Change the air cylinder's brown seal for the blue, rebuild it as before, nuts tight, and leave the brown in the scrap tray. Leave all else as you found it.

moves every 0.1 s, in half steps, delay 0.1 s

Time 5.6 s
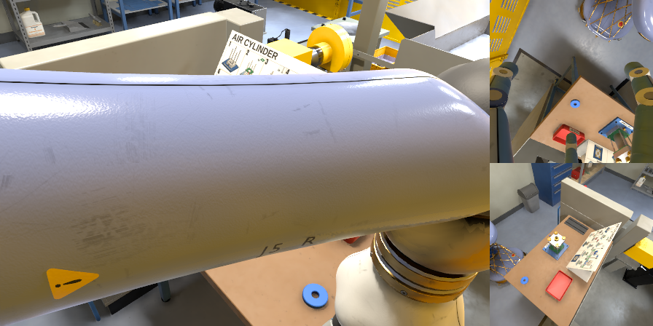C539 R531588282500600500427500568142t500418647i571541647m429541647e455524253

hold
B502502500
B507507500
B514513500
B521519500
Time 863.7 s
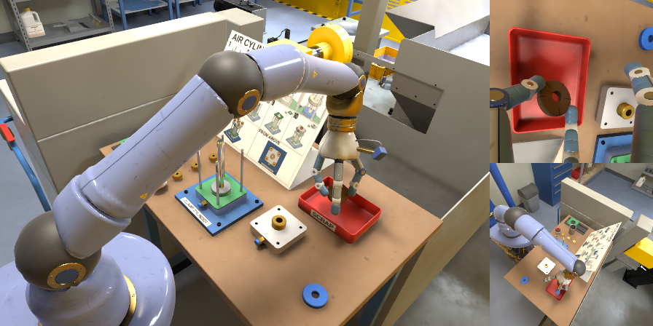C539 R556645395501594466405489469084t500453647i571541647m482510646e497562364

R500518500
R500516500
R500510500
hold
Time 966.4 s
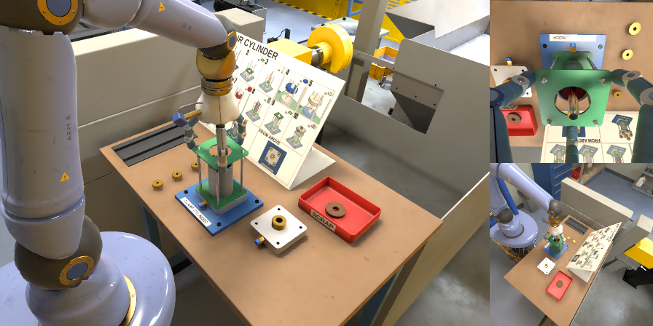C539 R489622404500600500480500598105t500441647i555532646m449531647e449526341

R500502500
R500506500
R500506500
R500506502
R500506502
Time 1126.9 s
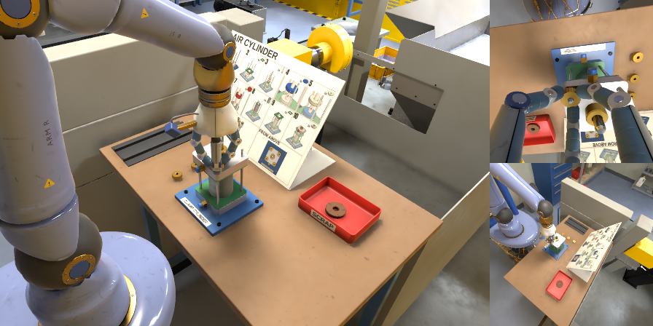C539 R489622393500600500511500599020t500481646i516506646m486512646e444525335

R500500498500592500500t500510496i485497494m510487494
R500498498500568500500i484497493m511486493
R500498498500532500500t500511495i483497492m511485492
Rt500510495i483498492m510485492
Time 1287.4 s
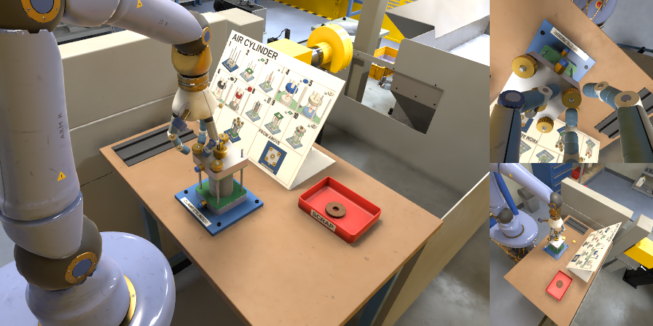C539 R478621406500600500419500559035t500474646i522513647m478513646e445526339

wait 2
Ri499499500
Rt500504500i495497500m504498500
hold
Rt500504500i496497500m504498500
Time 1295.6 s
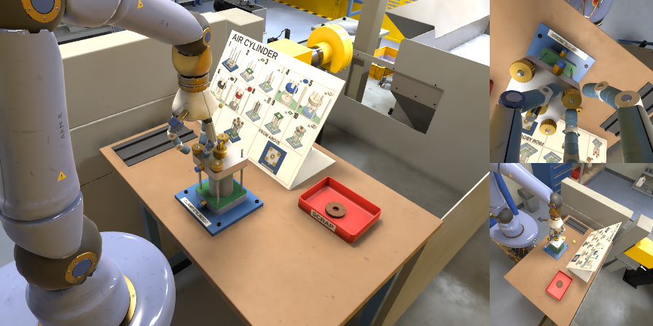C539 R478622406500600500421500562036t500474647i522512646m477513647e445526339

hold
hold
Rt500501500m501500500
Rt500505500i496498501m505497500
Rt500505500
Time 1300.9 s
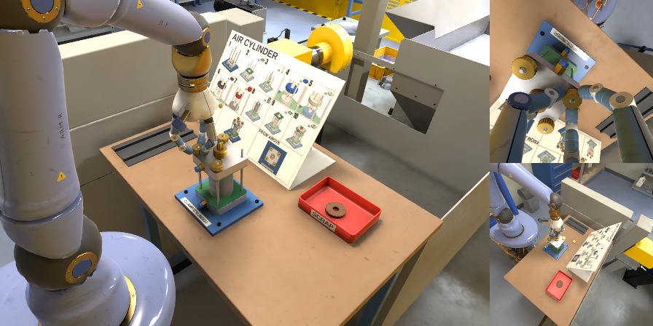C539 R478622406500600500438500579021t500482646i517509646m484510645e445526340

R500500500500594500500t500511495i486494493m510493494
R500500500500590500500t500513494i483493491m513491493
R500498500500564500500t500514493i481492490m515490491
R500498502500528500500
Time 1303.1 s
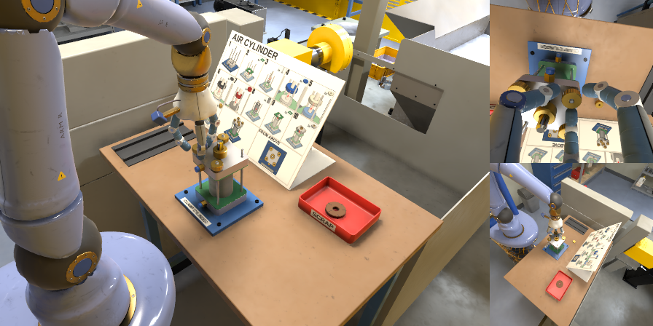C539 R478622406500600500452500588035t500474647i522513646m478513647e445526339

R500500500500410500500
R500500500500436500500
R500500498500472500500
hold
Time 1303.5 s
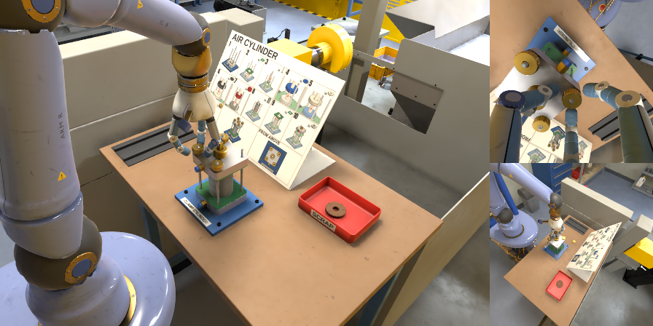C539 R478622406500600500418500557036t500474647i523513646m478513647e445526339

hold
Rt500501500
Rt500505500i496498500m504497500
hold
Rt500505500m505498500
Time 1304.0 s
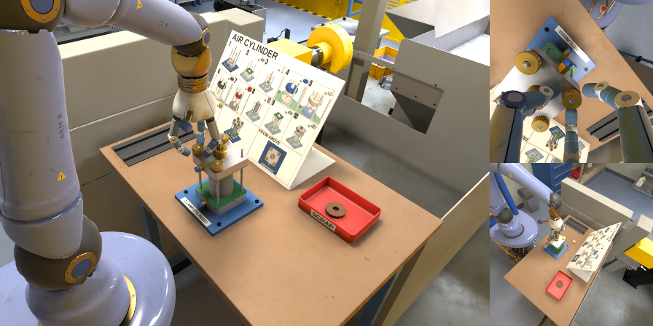C539 R478622406500600500418500557029t500478647i520512646m480511647e445526339

Rt500503500i496498500m503499500
Rt500510496i489493495m512493494
Rt500518490i477487486m524486485
R500500500500524500500t500511495i486492493m515492492
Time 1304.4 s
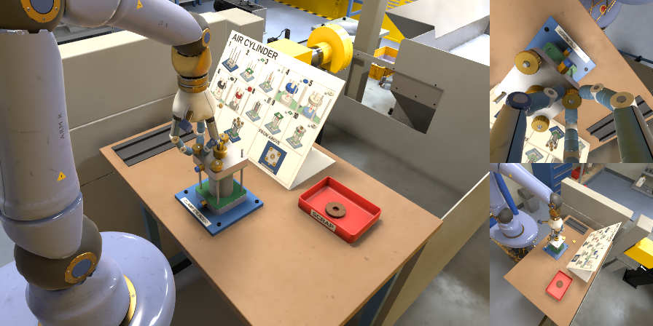C539 R478622406500600500418500557021t500482645i517509646m484509646e445526339

R500500500500560500500t500508497i489494495m512494494
R500498500500584500500t500509496i486494493m514492492
R500498500500594500500t500511495i484493492m516491492
R500500500500594500500t500512494i483492490m517490490
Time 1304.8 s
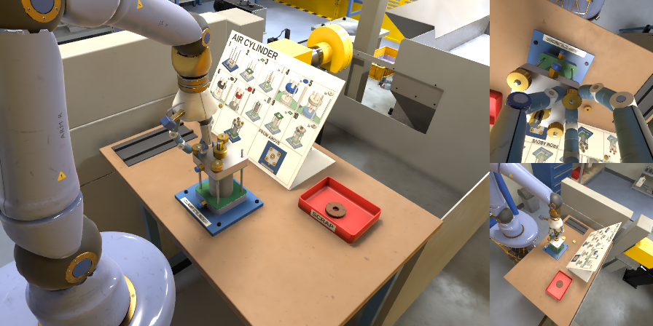C539 R478622406500600500461500592021t500482646i517509646m484509646e445526339

R500498500500590500500t500513493i481491489m518490489
R500498500500566500500t500513494i482492490m517490490
R500498500500528500500
R500498500500506500500t500513493i481491489m518490489
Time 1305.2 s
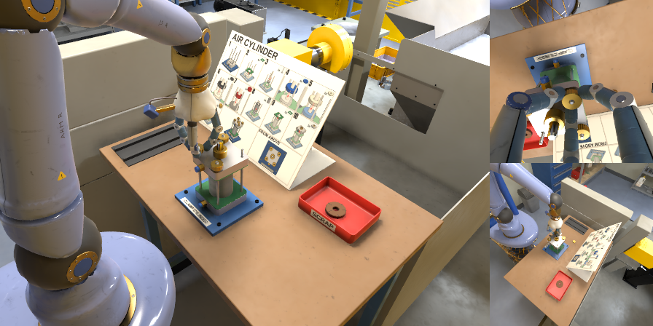C539 R478622406500600500508500600020t500482646i517509645m484509646e445526340

hold
Rt500513494i482492491m518490490
Rt500506498i491496496m509495496
Rt500499500i500500501m500500501
Rt500499500i501500500m499500500
Rt500499500i501501500m499501500
Rt500498499i501501499m499501499
Rt500497499i502502499m498502499
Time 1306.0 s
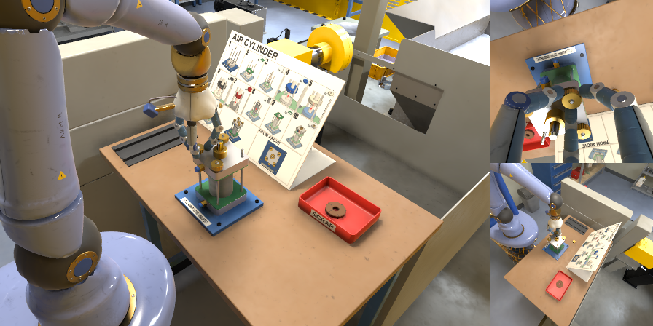C539 R478622406500600500508500600025t500480646i519510646m482510646e445526340

Rt500497500i503502500m497502500
hold
Rt500498501m497501501
Rt500498501i501501501
R500500500500476500500t500498501m498501500
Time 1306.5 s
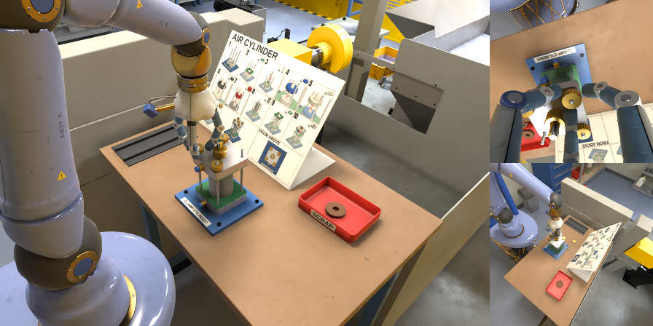C539 R478622406500600500508500600032t500476646i522512646m479512647e445526340

R500500500500438500500t500498500m499501500
R500500500500416500500
R500498500500408500500t500499500
R500498500500406500500
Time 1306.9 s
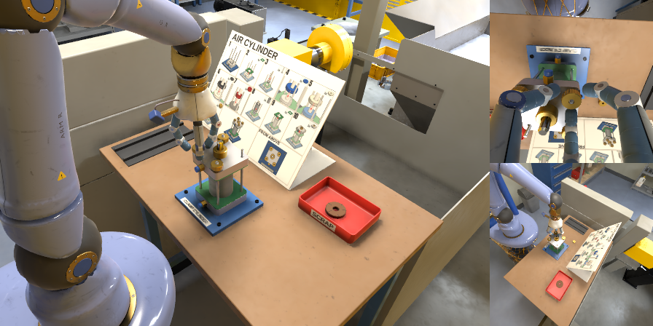C539 R478622406500600500461500592035t500474646i522513647m478513647e445526339

R500500500500410500500
R500500500500436500500
R500500500500472500500
hold
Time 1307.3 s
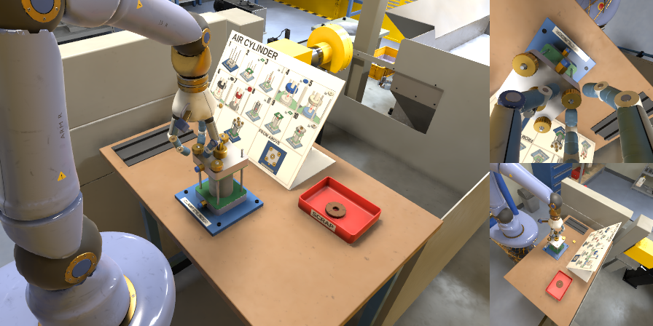C539 R478622406500600500418500557036t500474647i522513647m478513647e445526339

hold
Rt500503500i497498500m503498500
Rt500505500i495498500m504498500
Rt500505500i495498500m504498500
Rt500501500i499499500m501500500
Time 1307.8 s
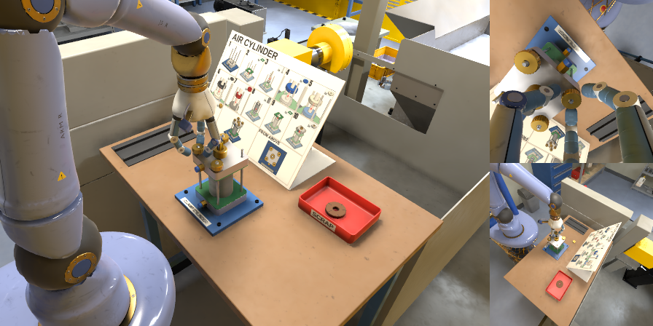C539 R478622406500600500418500557029t500477647i519511647m480511647e445526339

Rt500511495i486492493m514492493
Rt500502500i499499500m502499500
Rt500507498i491495496m508495497
Rt500513494i483490490m516491491
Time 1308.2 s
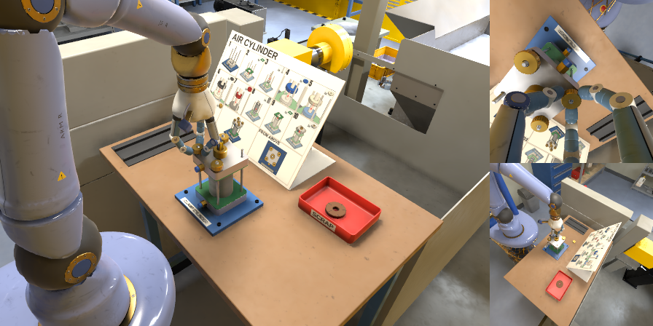C539 R478622406500600500418500557023t500480646i517510646m483510646e445526339

R500500500500508500500t500517491i478487486m521488487
R500500500500542500500t500514493i481489489m517490490
R500498500500576500500t500513494i483490490m516490491
R500498500500590500500i482490489m516488490
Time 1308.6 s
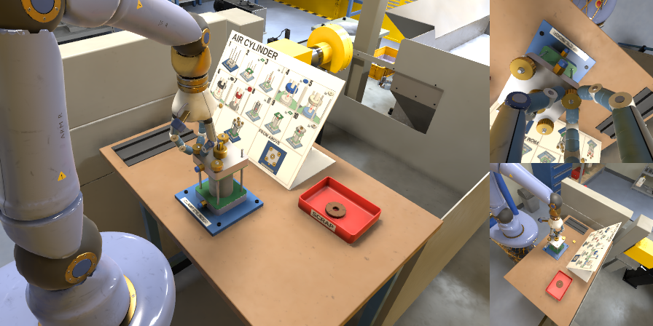C539 R478622406501600500439500579020t500481646i516508646m485510645e445526339

R500498500500594500500t500515493i480490488m517487489
R502498500500592500500t500516492i478489487m519486488
R502498500500580500500i479490487m518486488
R502498500500548500500
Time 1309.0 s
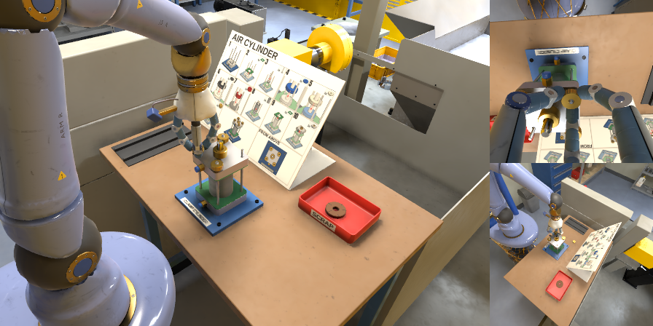C539 R478622406500600499501501600020t500481646i516508646m485510645e445526340

Rt500515492i479490488m517487489
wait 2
Rt500511495i485493492m512490493
Rt500503499i495498498m504497498
Rt500499500i501500500m499500500
Rt500499500i501501500m499501500
Rt500499500i501501500m498501500
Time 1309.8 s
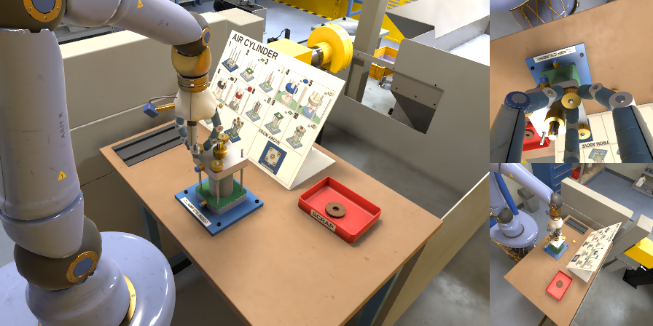C539 R478622406500600499508500600025t500479646i519509646m484511646e445526340

R500500500t500498500i501501500m498501500
Rt500497500i502502500m497501500
Rm498501500
Ri502502500m497501500
Rt500499500i502502500m497501500
R500500500500492500500t500499500m497501501
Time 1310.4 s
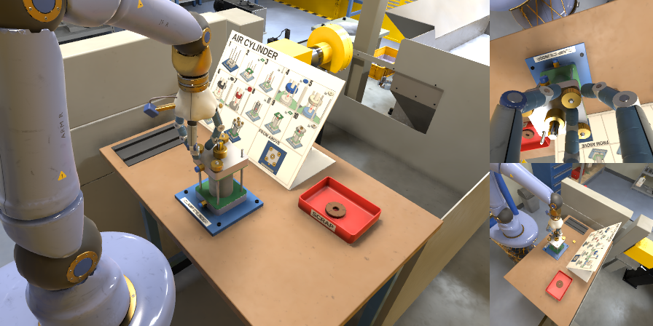C539 R478622406500600499508500600032t500476646i521512646m480513646e445526340

R500500500500458500500t500498500
R500498498500424500500
R500498498500410500500m499500500
R500500500500406500500
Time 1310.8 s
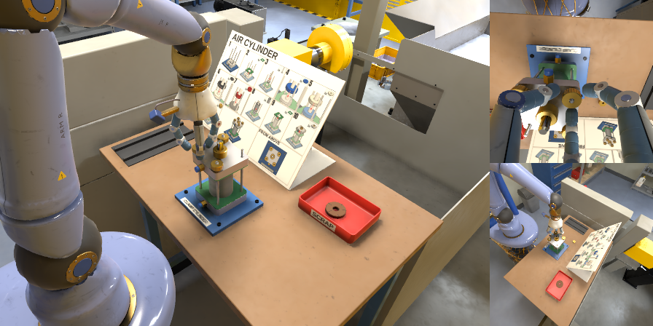C539 R478622406501600500461500592035t500474646i522512646m478513647e445526340

R500500500500408500500
R500500500500420500500
R500500500500454500500
R500500500500484500500
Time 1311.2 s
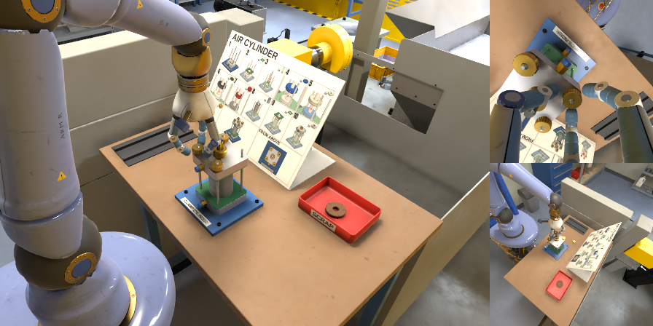C539 R478622406500600500418500557036t500474646i522512646m478513646e445526339

hold
hold
Rt500503500i498499500m503498500
Rt500504500i496498500m504498500
Rt500504500m504498500
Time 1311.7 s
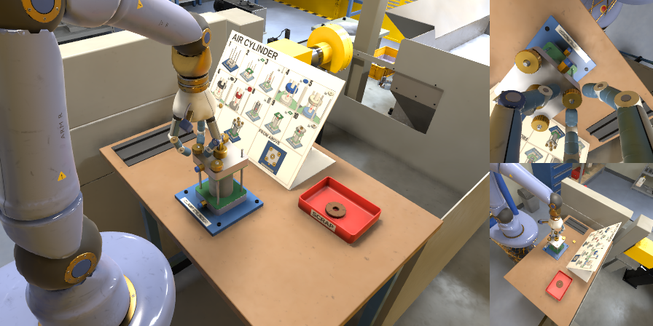C539 R478622406500600500417500556031t500476646i520512646m480512647e445526339

Rt500504500i496498500m504498500
Rt500504499i495497498m506496498
Rt500516493i479488488m521488488
Rt500526485i467481475m532481475
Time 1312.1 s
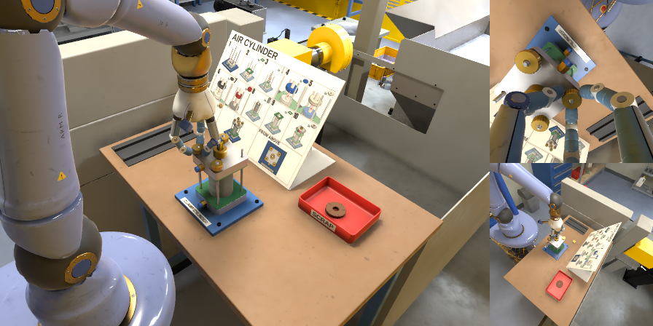C539 R478622406500600500417500556021t500482645i517509646m484509646e445526339

Rt500518490i475486483m525486483
R500498500500510500500t500512494i482491490m518491490
R500496500500542500500t500511495m517491490
R500496500500574500500t500512494i481491489m518491489
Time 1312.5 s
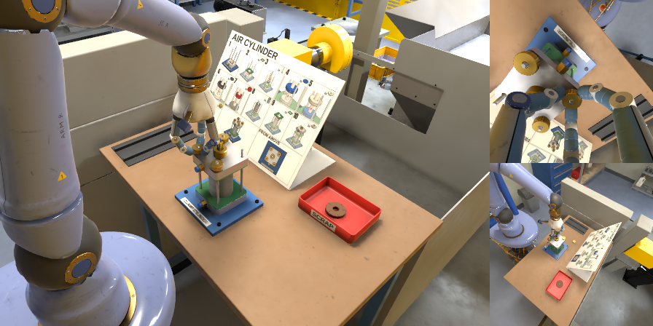C539 R478622406500600500426500567020t500482645i517508646m484509645e445526340

R500496500500592500500t500514493i479490488m520489488
R500496500500596500500t500516492i476489486m522488486
R500496500500592500500t500518490i474488483m524487484
R500496500500580500500
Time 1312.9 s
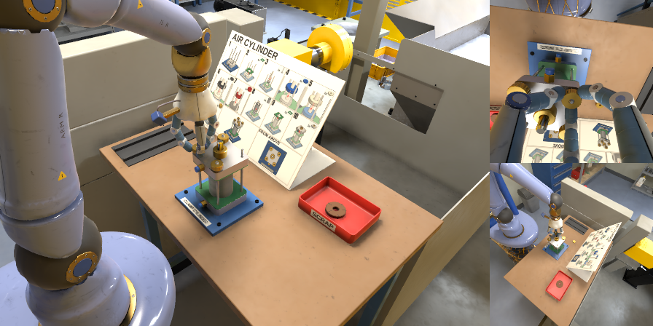C539 R478622406500600499487501599020t500482645i517508645m485508645e445526340

R500496500500548500500
hold
hold
Rt500517491i475488484
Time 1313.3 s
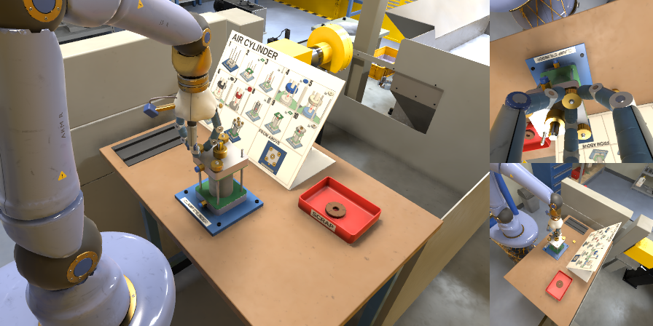C539 R478622406500600499508501600020t500482645i517508645m485509645e445526340

Rt500508496i487494494m512494494
Rt500499500i500500501m500500501
Ri501500500m499500500
Rt500499500i501501500m499501500
Rt500499500i501501499m499501499
Rt500497499i502502499m498502499
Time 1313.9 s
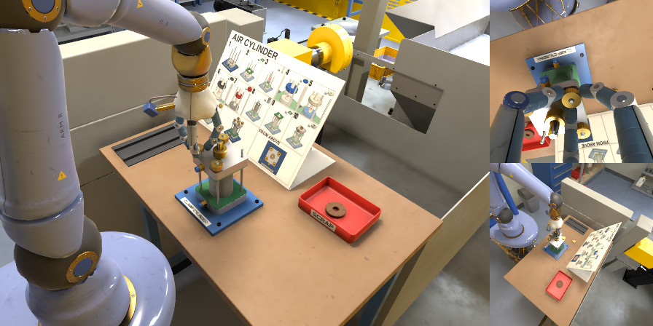C539 R478621406500600499508501600025t500480646i519509646m482510646e445526340

hold
Rt500498500i502501500m497502500
Rt500498501i502502501
Rt500498502m498501501
R500500500500476500500t500498501m498501501
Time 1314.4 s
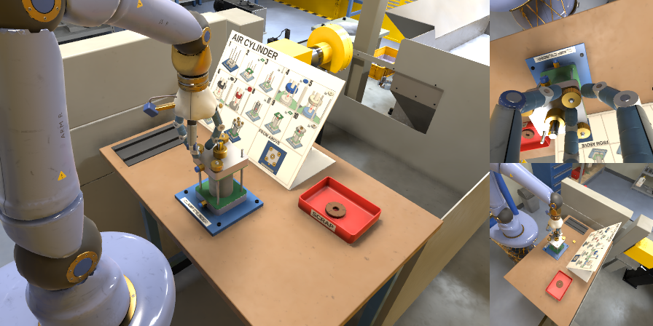C539 R478621406500600499508501600032t500476645i521511646m479512646e445526340

R502502500500440500500
R502502500500416500500t500499500i501501500
R500500500500406500500
R498498500500406500500
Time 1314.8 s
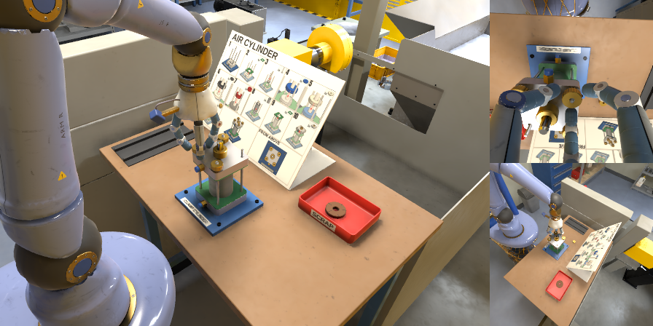C539 R478622406500600500461500592035t500475646i522513646m478512646e445526340

R500500500500410500500
R500500500500434500500
R500500500500472500500
R500500500500494500500
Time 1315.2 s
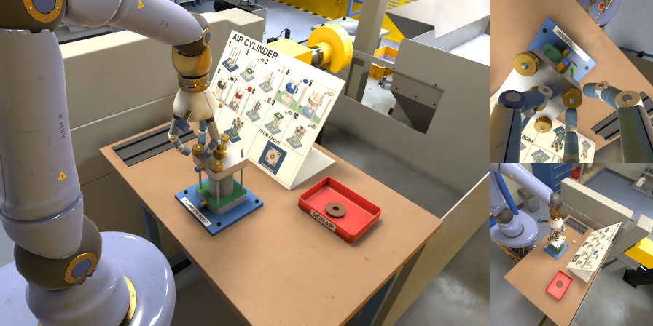C539 R478622406500600500418500557035t500474646i522513646m478512646e445526340

hold
hold
Rt500504500i496498500m504498500
hold
Rt500504500i496498500m504498500
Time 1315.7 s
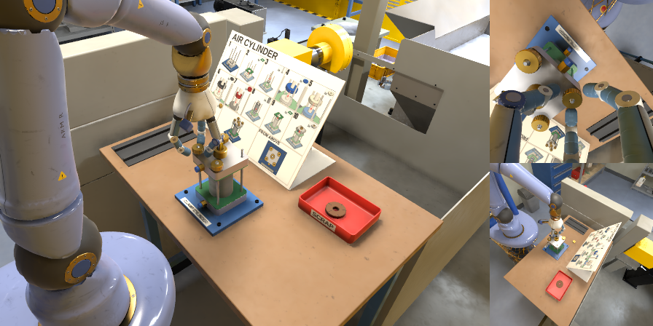C539 R478622406500600500417500556032t500476646i521512646m479512646e445526340

Rt500501500i499500500m501500500
Rt500511495i486492493m514492493
Rt500523488i472483481m528484481
Rt500530481i463478469m536479469
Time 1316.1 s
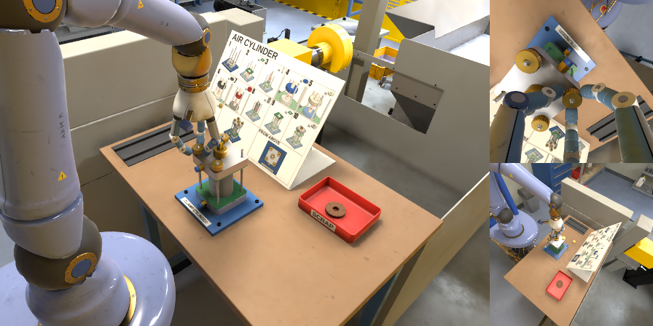C539 R478622406500600500417500556021t500482645i517510646m485509645e445526340

R500498498t500524486i469482477m529483478
R500496498500524500500t500518491i476485484m522487486
R500496498500562500500t500517491i477485485m521488486
R500498498500586500500t500519489i474483482m524486483
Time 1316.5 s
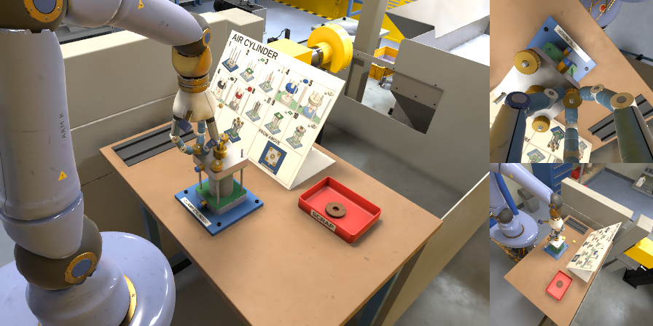C539 R478622406500600500426500567019t500482645i516510645m486508645e445526340

R500498498500594500500t500518491i476485484m522487485
R500496498500594500500t500520489i474483481m525486482
R498496498500590500500t500522488i471482479m527485480
R498496498500564500500t500523486i470481477m528484478
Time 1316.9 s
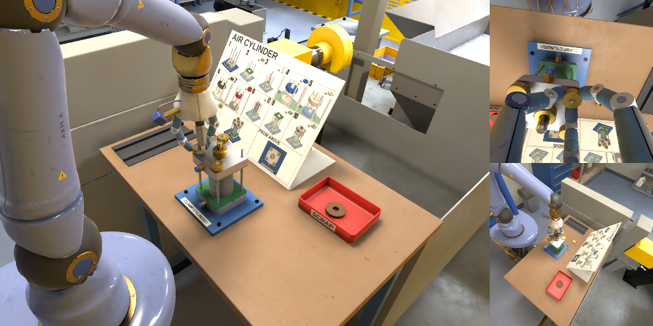C539 R478622406500600500487501599019t500482645i516510645m486508645e445526340

R498496498500528500500m528484479
Rt500523487i471481478
hold
Rt500521488i472482480m527485481
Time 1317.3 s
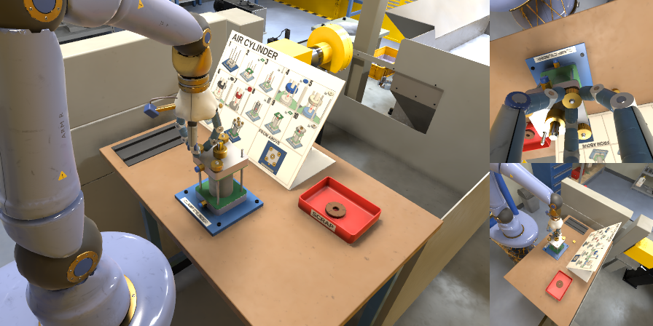C539 R478622406500600499508501600020t500482645i516510645m486508645e445526340

Rt500511495i486490492m514492492
Rt500499500i499500500m501500500
Ri501500500m499500500
Rt500499500i501501500m499500500
R500498500t500498499i501500499m499500499
Rt500497499i502501499m499501499
R500500500t500498500
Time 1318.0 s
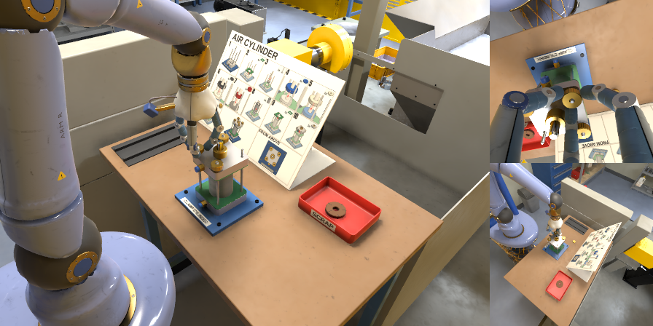C539 R478622406500600499508501600027t500478644i519512645m482510645e445526340

hold
R500500500500476500500
R502500500500440500500t500499501i501500501m497501501
R502500500500416500500t500498501i502500501m496502501
R500500500500406500500t500497501i502500501
